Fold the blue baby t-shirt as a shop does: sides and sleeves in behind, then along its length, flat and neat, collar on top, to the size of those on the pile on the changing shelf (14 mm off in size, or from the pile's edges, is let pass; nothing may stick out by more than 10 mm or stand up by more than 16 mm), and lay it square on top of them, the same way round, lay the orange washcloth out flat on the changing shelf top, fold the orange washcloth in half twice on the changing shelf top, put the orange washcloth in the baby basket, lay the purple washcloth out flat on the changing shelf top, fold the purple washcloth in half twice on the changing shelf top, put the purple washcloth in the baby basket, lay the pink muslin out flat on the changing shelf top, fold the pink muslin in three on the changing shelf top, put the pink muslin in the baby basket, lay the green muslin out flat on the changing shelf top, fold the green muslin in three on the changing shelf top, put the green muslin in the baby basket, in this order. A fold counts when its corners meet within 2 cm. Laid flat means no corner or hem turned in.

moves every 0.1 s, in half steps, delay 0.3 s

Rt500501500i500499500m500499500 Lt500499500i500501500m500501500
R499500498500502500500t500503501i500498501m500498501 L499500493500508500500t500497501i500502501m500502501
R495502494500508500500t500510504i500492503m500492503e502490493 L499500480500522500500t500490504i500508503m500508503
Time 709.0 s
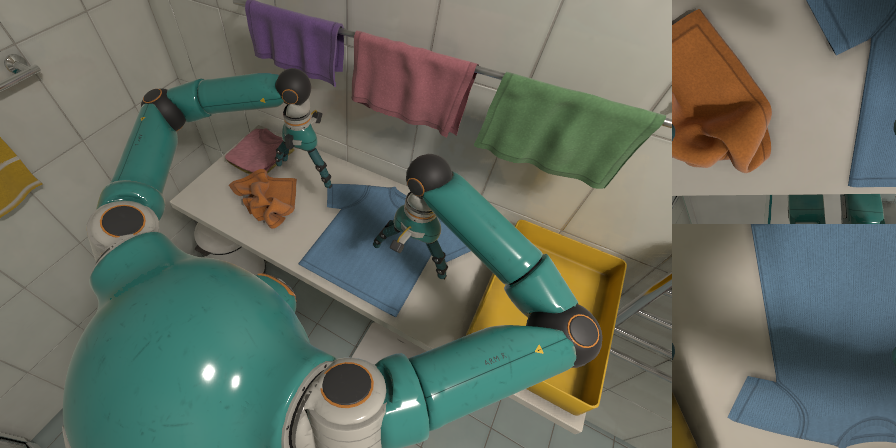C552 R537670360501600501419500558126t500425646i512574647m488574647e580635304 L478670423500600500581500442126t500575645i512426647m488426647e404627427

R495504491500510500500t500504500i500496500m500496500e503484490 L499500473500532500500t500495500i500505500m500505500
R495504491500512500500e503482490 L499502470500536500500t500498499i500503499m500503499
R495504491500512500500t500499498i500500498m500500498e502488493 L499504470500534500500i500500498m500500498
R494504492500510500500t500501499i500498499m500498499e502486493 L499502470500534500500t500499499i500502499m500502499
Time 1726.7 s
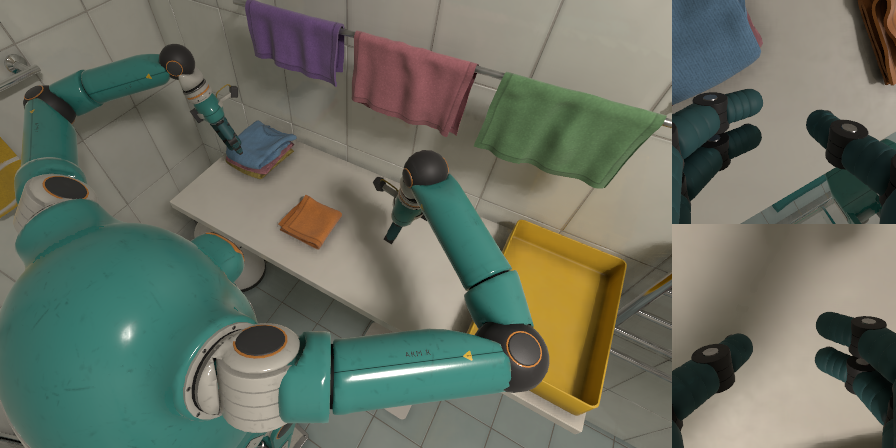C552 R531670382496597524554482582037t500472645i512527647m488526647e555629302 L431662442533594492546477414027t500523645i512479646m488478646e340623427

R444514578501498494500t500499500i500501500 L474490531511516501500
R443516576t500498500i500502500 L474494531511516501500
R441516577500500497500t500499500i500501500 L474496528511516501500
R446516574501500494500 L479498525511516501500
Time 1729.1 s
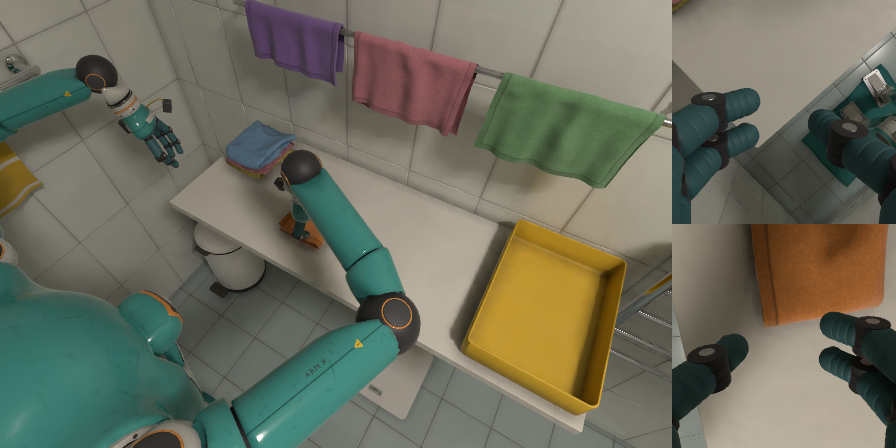C552 R486676386502597523552479583041t500470645i512529647m488529647e519632308 L399659426530595502524494403028t500523646i512478647m488478647e315619395

hold
hold
hold
hold
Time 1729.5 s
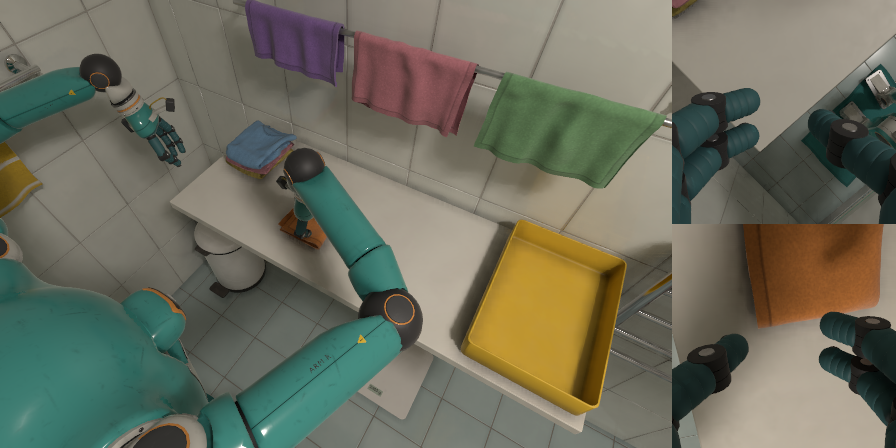C552 R487676387502597523552479583041t500470645i512529647m488529647e519632308 L399659427530595501524494403028t500523646i512478647m488478647e315619395

R476512514499500498500
R451526531
R443532535499500498500
R451530531498500497500
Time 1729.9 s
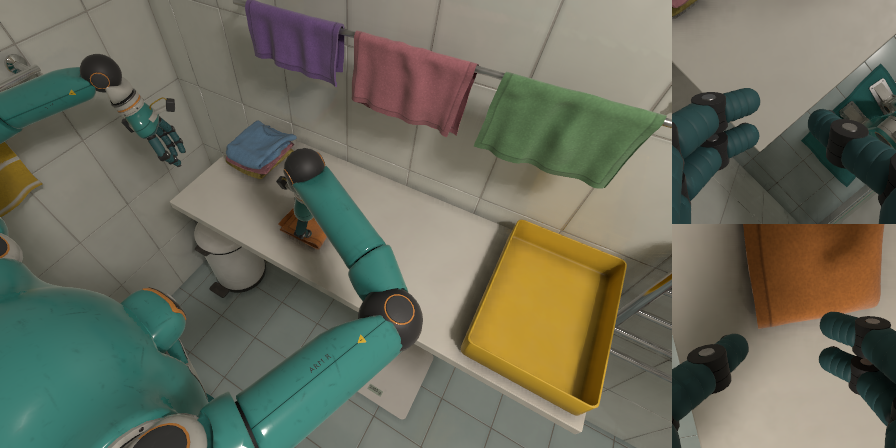C552 R486677387502597523552479583041t500470645i512529647m488529647e517633310 L399659427530595501524494403028t500523646i512478647m488478647e315619395

R463526521
R476526514500502497500
R488526507
R497524502
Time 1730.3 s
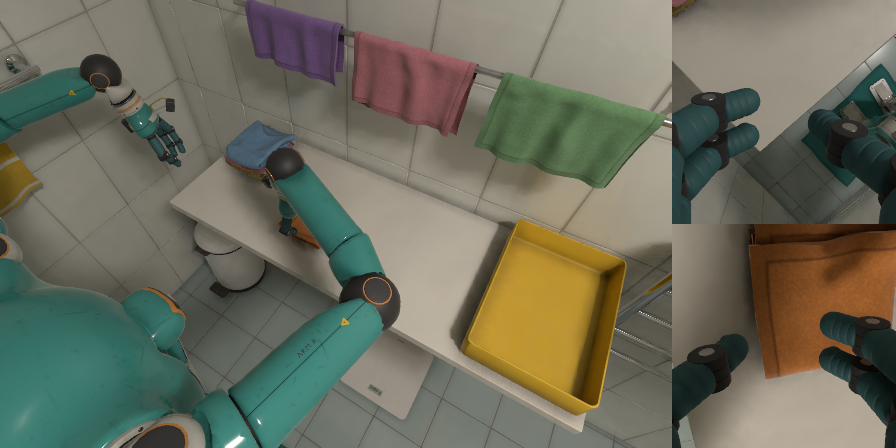C552 R476682394504598521552480583041t500470645i512529647m488529647e511635317 L399659427530595501524494403028t500523646i512478647m488478647e315619395

R500522500
R500522500
R500520500
R500518500
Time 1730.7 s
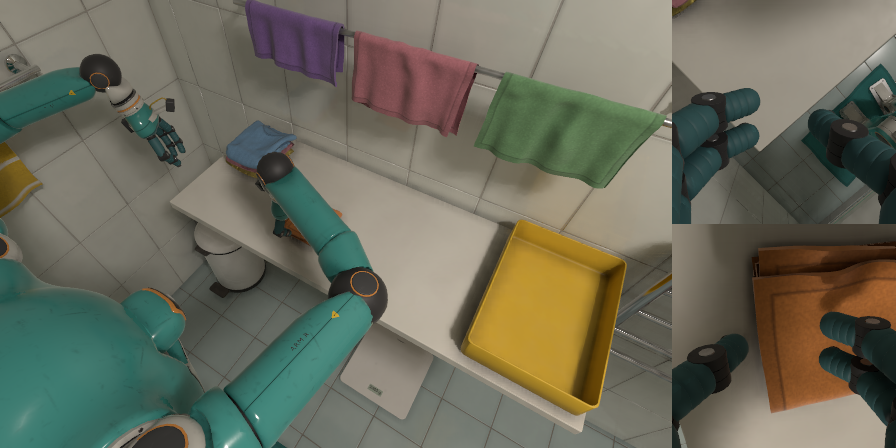C552 R473688396505598521552479583041t500470645i512529647m488529647e507637319 L399659427530595501524494403028t500523646i512478647m488478647e315619395

R500518500
R500516500
R500510500
hold
